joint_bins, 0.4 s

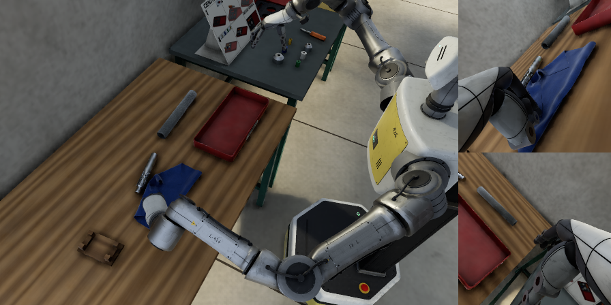R joints 46 87 -13 109 -98 87 -147, 538 -378 1069, 0 0 -100, 100 0 0, 104, tips 9 -10 133, 25 112 135, 7 113 135, -11 113 131. L joints 57 52 -43 70 102 -52 -40, 799 285 835, 16 -21 -97, -57 78 -26, 0, tips 23 -48 87, 18 -54 135, 7 -47 81, -11 -43 71. Torso joints 607. Base. Camera 534 756 1803, 7 -62 -78, -98 -17 5

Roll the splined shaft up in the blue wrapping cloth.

127 129 129 128 128 128 128 255 128 128 128 128 128 128 128 128 128 128 128 128 139 130 130 128 127 119 137 0 128 128 128 128 129 128 128 128 128 128 128 128 128 128 128 128
